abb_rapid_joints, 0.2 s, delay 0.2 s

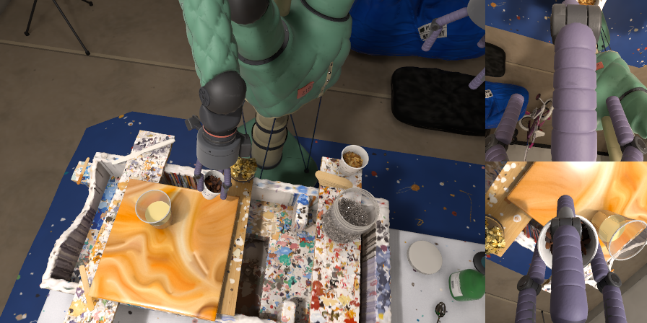R joints 35 -16 30 113 -46 30 -35, 351 -485 392, 19 -26 -95, 53 -78 32, 48. L joints -37 39 -14 78 -16 89 39, 492 -59 641, 0 0 -100, 0 -100 0, 102. Torso joints 355. Camera 618 -604 1075, -36 26 -89, 57 82 1
T_ROB_R: MoveAbsJ [34.8,-15.8,30.2,112.6,-46.3,30.0,-35.1], vmax, fine, tool0;
T_ROB_R: g_MoveTo 48.2;
T_ROB_L: MoveAbsJ [-37.2,38.7,-13.7,78.3,-15.9,89.2,39.1], vmax, fine, tool0;
T_ROB_L: g_MoveTo 102.0;
Set_torso [355.0];

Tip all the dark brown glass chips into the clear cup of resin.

T_ROB_R: MoveAbsJ [44.8,-16.0,33.5,104.8,-63.8,34.8,-23.2], vmax, fine, tool0;
T_ROB_R: g_MoveTo 45.6;
